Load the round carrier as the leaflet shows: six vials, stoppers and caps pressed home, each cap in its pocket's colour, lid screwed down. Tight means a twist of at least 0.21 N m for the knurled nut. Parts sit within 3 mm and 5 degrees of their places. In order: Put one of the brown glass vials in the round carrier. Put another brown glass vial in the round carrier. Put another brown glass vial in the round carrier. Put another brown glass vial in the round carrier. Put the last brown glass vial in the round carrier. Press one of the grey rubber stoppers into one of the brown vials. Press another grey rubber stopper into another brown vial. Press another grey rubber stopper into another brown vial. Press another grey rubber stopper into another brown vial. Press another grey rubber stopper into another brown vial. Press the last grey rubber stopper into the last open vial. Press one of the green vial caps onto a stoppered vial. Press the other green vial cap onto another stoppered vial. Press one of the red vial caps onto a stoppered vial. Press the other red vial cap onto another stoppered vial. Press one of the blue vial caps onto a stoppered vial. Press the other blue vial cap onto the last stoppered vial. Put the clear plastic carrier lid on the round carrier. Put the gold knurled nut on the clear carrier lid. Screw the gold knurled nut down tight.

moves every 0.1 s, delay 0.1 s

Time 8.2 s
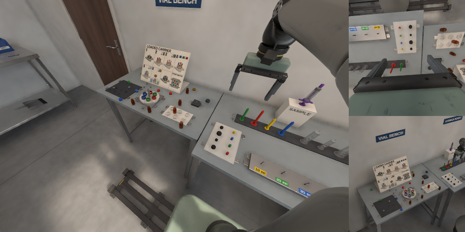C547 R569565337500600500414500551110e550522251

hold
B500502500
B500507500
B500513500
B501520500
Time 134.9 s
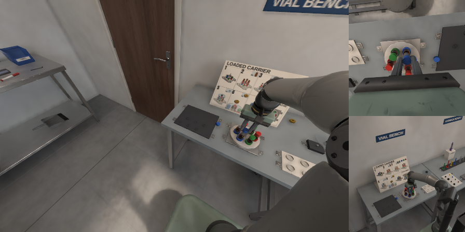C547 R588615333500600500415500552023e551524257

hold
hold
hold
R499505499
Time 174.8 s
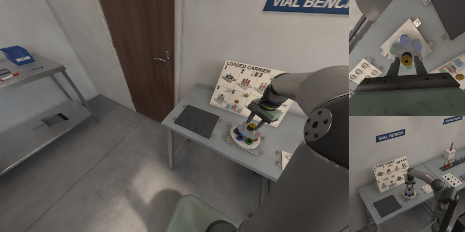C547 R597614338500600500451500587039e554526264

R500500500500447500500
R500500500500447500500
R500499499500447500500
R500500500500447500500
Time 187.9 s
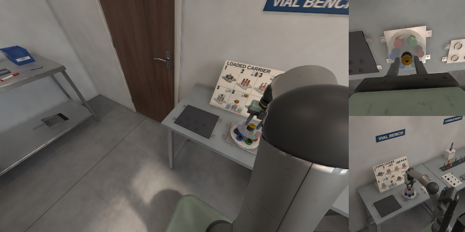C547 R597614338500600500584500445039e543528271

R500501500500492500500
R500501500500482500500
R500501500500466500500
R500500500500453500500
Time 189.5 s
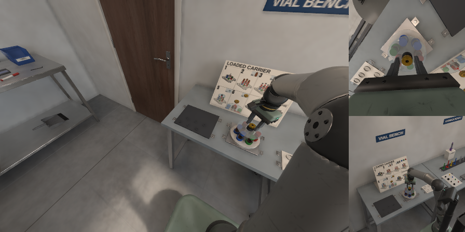C547 R597614338500600500458500591039e553526265

R500500500500447500500
R500500500500447500500
R500500500500447500500
R500499500500447500500
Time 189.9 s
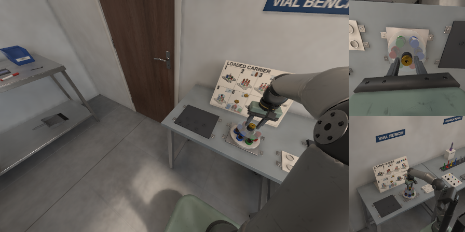C547 R597614338500600500405500531039e556526263

R500500500500447500500e501500500
R500500500500447500500
R499500500500446500500
R501500500500450499500
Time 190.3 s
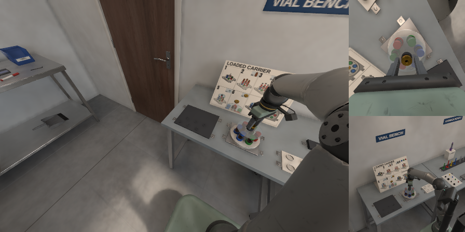C547 R597614338500600500413500451039e557526263

R500500500500470499500
R500500500500490500500
hold
R500500500500501500480
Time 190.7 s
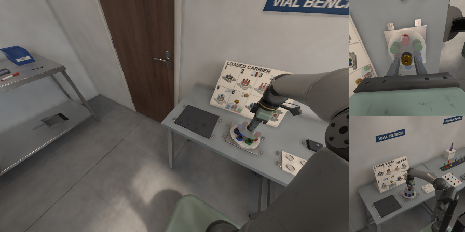C547 R597614338500600500446500416039e558526262

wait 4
R500500500500500500491
hold
hold
R500500499500521500500
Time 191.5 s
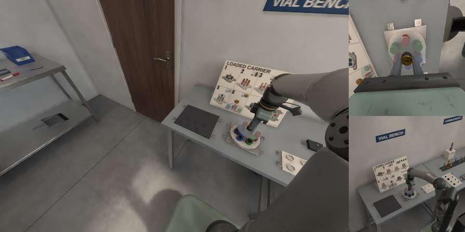C547 R597614338500600500445500416027e558526262

R500500499500543500500
R500500499500550500500
R500500499500550500500
R500500499500550500500
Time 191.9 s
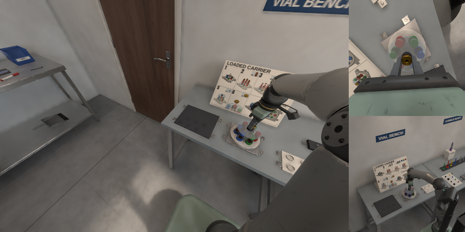C547 R597614338500600500411500455027e557526263

R500500499500550500500
R500500499500551500500
R500500499500551500500
R500500499501550500500
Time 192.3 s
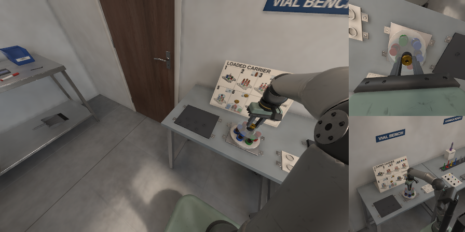C547 R597614338500600500405500530027e555526264

R500500499501550500500
R499500499500550500500
R499500499500550501500e493501504
R499500500500551501500
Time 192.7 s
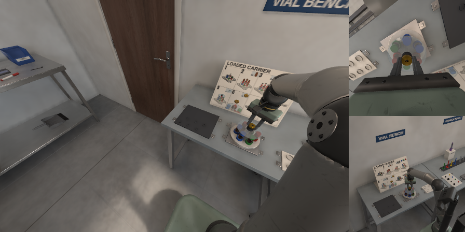C547 R598614338501600500452500588027e554526264

R499500500500551500500
R499500500500551500500
R499500500501550500500
R499500500501549500500
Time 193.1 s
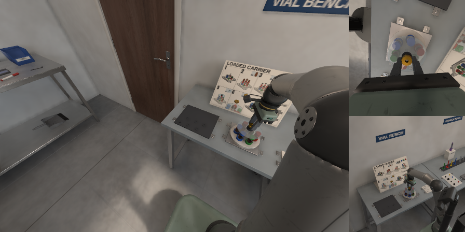C547 R597614338500600500529500596027e551527266

R499500500500550500500
R499499500500550500500
R499499500501549500500
R500499500501550500500
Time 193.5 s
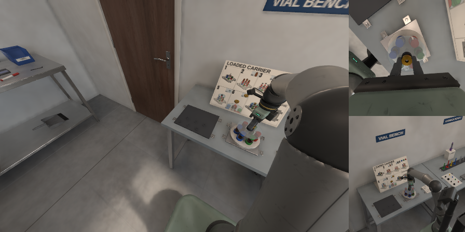C547 R597614338500600499587500549027e549527268

R500499500500550500500e490502506
R500499500500550500500
R500499500500546500500
R500499500500529500500
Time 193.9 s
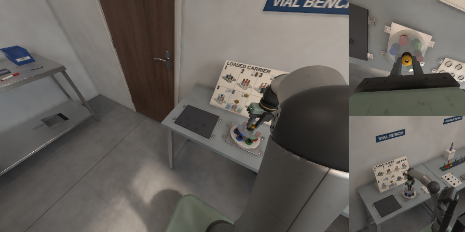C547 R597614338500600500597500474027e545528270

hold
hold
hold
R500499500500502500515
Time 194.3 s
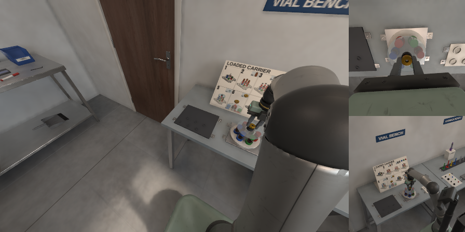C547 R597614338500600500588500452027e544528271

hold
hold
hold
R500495500
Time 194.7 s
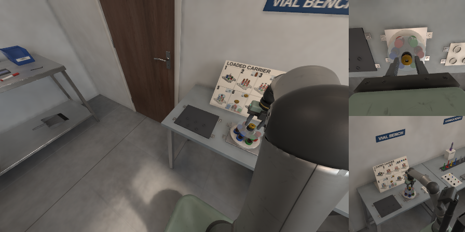C547 R597614338500600500587500450042e544528271

R500486500
R500476500
R500467500
R500465500
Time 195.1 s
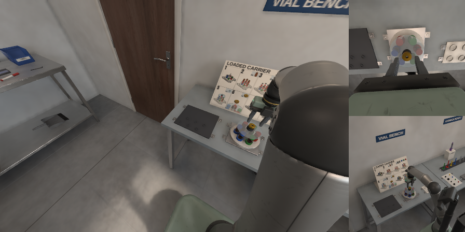C547 R597606338500600500587500450042e544527268

R500469500
R500478500
hold
R500499500
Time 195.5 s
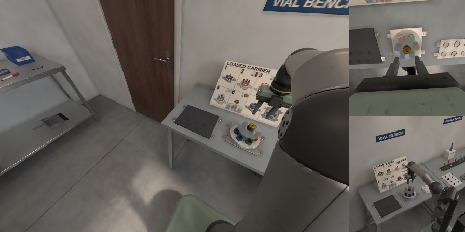C547 R597594338500600500587500450042e545526265

hold
hold
hold
hold
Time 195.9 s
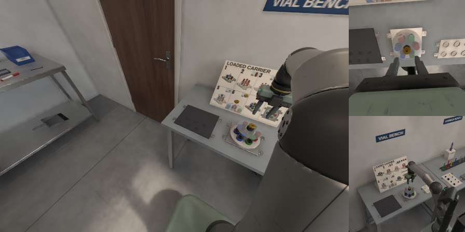C547 R597594338500600500587500450042e545526265

hold
hold
hold
hold
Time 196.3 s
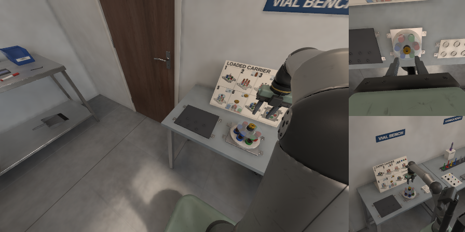C547 R597594338500600500587500450042e545526265

done
